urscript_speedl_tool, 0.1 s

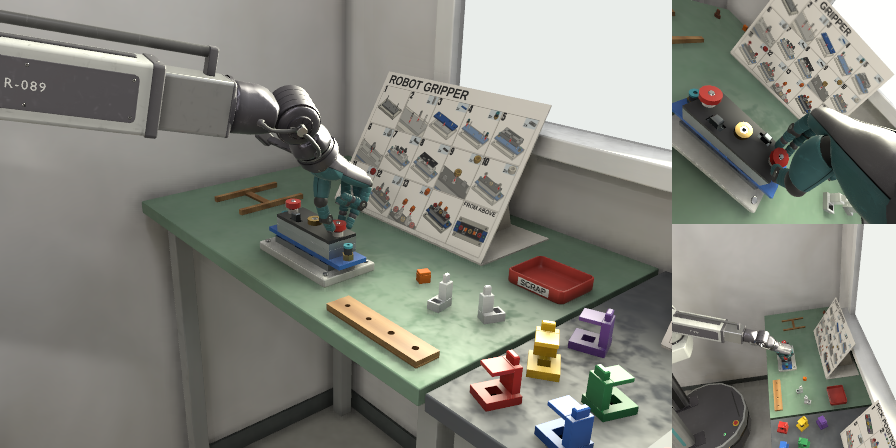R 4 436 1076, -2 100 -1, 72 2 70, 19, tips 14 31 121, 24 65 123, 6 64 122, -8 28 67, -17 30 58. Base. Camera 529, 0 38 93, 100 0 0

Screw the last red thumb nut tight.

speedl(in_tool([-0.005, 0.000, 0.000, 0.04, 0.00, 1.77]), a=5)
rq_move(244)
set_thumb([0.000, 0.000, 0.000])
set_index([0.000, 0.000, 0.000])
set_middle([-0.001, -0.012, -0.006])
set_ring([0.001, 0.002, -0.010])
set_little([0.000, 0.000, 0.000])
set_base([0.000, 0.000, 0.00])
